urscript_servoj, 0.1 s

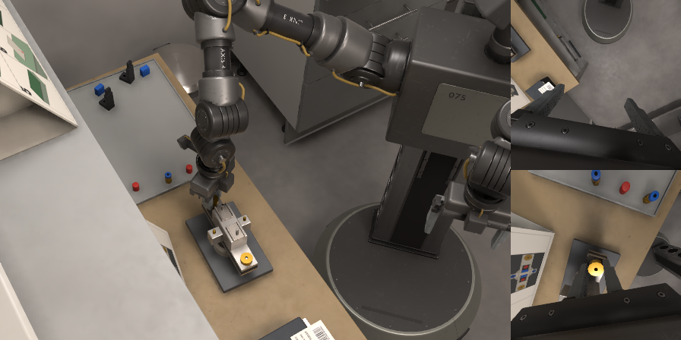R joints -21 124 -4 121 -51 14 56, 361 -521 94, -1 0 -100, -97 26 1, 26. L joints 150 -7 -124 88 -46 60 -168, 457 -20 342, 0 0 -100, 0 100 0, 110. Torso joints 703. Base. Camera 1225 -267 1502, -56 -11 -82, -25 97 5
servoj([-0.3664, 2.1645, -0.0623, 2.1149, -0.8942, 0.2427, 0.9849]) # right
rq_move(195) # right
servoj([2.6173, -0.1229, -2.1687, 1.5436, -0.7975, 1.0535, -2.9380]) # left
rq_move(0) # left
set_torso([0.703])
set_base([0.000, 0.000, 0.0000])

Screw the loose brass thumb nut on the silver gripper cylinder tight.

servoj([-0.3665, 2.1379, -0.0322, 2.1135, -0.9311, 0.2427, 1.4893]) # right
rq_move(228) # right
servoj([2.6173, -0.1216, -2.1689, 1.5447, -0.7974, 1.0528, -2.9383]) # left
set_base([0.000, 0.000, 0.0004])
